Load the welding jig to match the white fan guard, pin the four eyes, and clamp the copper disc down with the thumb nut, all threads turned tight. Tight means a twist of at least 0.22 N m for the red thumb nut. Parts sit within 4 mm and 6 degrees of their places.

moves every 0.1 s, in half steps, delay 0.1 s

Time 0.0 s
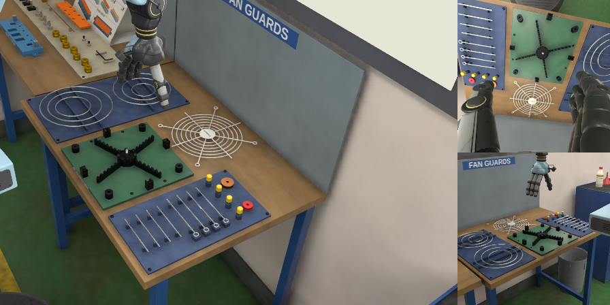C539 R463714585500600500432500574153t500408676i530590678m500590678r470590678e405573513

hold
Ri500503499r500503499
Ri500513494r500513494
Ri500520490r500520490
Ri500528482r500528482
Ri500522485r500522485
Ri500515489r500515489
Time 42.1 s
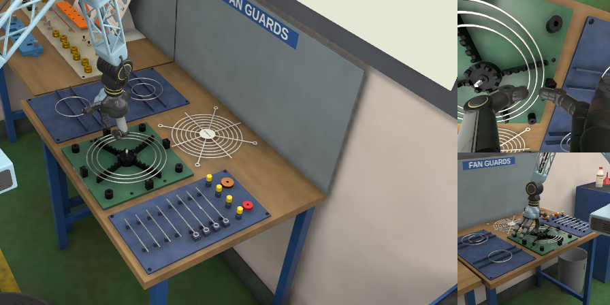C539 R433766609491599511433485573018t500478658i530623658m500519660r470625657e419597550

R545454617506506508500
R554488637506506508500
R555498642508508508500
R553498641510508509500
R555500640513508507500
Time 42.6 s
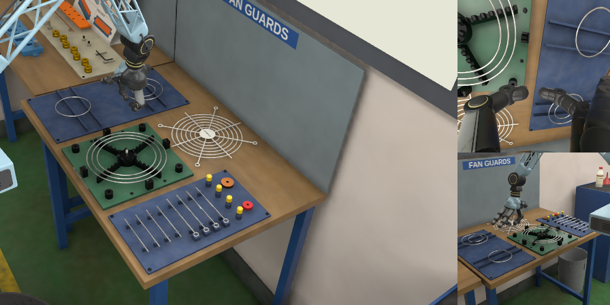C539 R446762644484597518439476576018t500478658i530623658m500519660r470625657e426608557

R555506640511508507500
R552512635511508507500
R546530619511506505500
R539554599510506502500
R525570566508504502500
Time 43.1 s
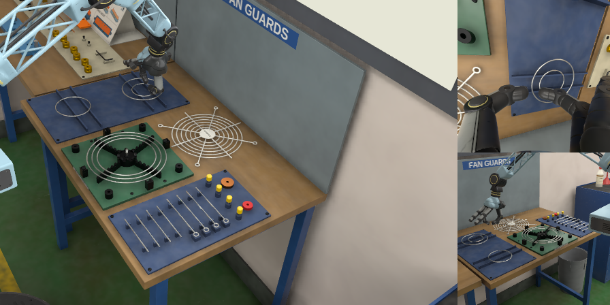C539 R457767671481595524444469577018t500478658i530623658m500519660r470625657e433632570

R513574536
R507558512
R501534502
R500514502e497504503
Re495500503
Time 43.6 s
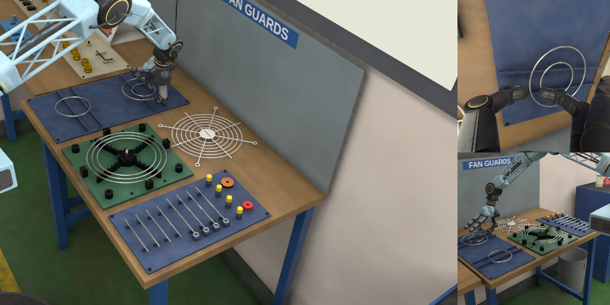C539 R458779676480594527445467577018t500478658i530623658m500519660r470625657e435643574

hold
R499500498
hold
hold
hold
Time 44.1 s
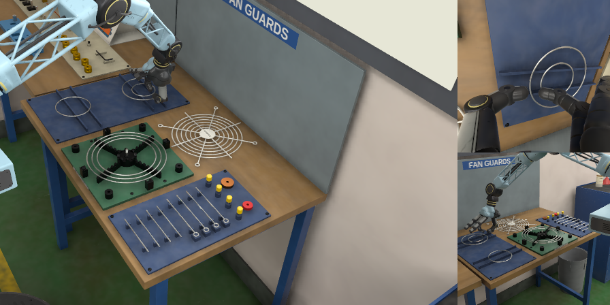C539 R458780676481594527445467577018t500478658i530623658m500519660r470625657e435643574

R500514500
R498526500
R498532500
R500526500
R500514500
hold
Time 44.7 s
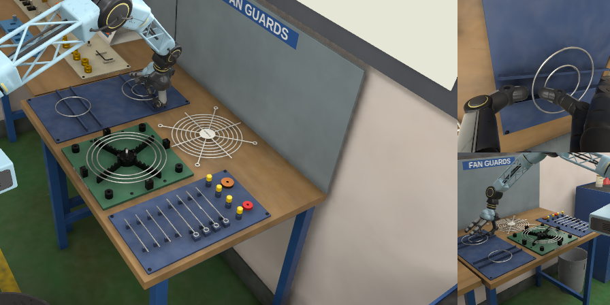C539 R458786676480594527445467577018t500478658i530623658m500519660r470625657e436647575

hold
hold
Rt500504500m500496500
Rt500505500m500495500
Rt500505500m500495500
Rt500504500m500495500
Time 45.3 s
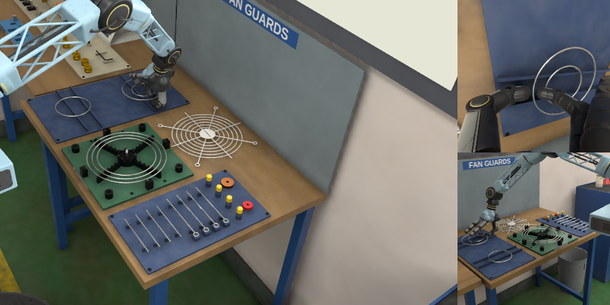C539 R458786676481594527445467577010t500482658i530623658m500515660r470625657e436647575

Rt500504500m500495500
Rt500504500m500495500
Rt500504500m500494500
Rt500504500
R500498500t500505499m500499499
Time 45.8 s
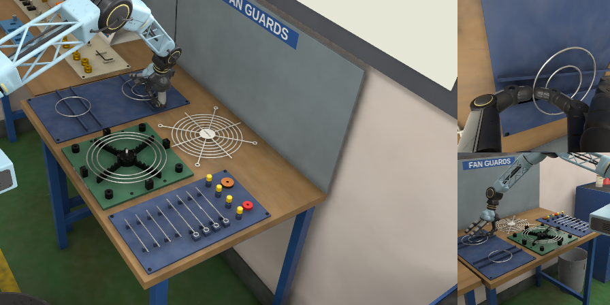C539 R458785676481594527445467577000t500487659i530623658m500509661r470625657e436647575

R500492500t500503497i500500499m500494496r500498502
R500478502t500502497i500499501r500495504
R497458503t500502498i500498501m500493497
R491432510i500499500m500493497r500496503
R484406521t500503499i500499501r500495504
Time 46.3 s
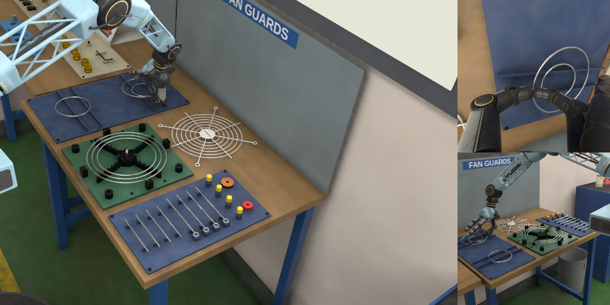C539 R457778677481594527445467577000t500488657i530620661m500507660r470620661e434642574

R472390538t500504498i500494504m500493496r500494504
R461386558i500493505m500492495r500494504
R448396575t500505497i500495503m500491494r500495503
R436412589i500496503r500497502
R436422589t500506497i500497502m500490494r500497502
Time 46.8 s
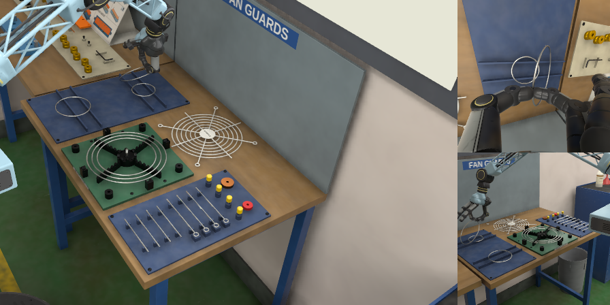C539 R447752692481594527445467577000t500488658i530613665m500507660r470612666e423632578

R443424578i500496503m500489493r500497502
R459422539
R475424485500494500500t500507496i500497502m500488492r500497502
R490440427500490500500t500508495i500497502m500487491r500497502e495414447
R498468384500488500500i500496502m500486491r500496503e507402425
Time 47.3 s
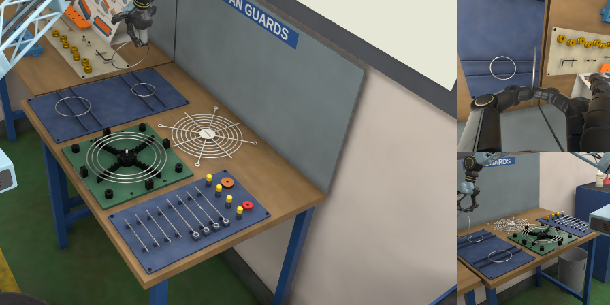C539 R437734697480595526442468575000t500488658i530609669m500507660r470609668e415623578

R502492362498486500500e515408415
R504500354496484499500t500509495i500497502m500485490r500497502
R504500353496484499500i500497502m500484489r500497502
R502500354496486499500
R502500354496486499500t500510494i500497502m500483488r500497502
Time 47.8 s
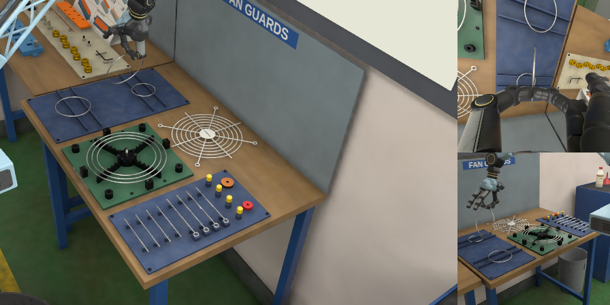C539 R437733661479595522433470568000t500488658i530604672m500507660r470604672e419601556

R502500354494484499500
R502500354494484499500t500511493i500497502m500481487r500496502
R502500354496484499500
R502500354496486499500t500512493i500497502m500480486r500497501
R503500356496486499500t500512492i500497501m500480485r500497501
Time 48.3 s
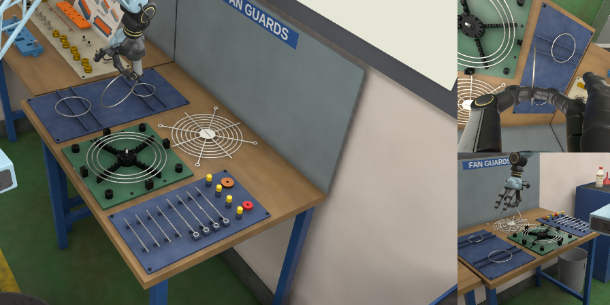C539 R438732625479596518424473559000t500488658i530601674m500507660r470600674e418588534

R501502366496486499500t500513492m500479485r500497501
R501504381496486499500i500498501m500478484r500497502
R501514405496490499500i500497501r500497501
R502530435496492499500
R501538463
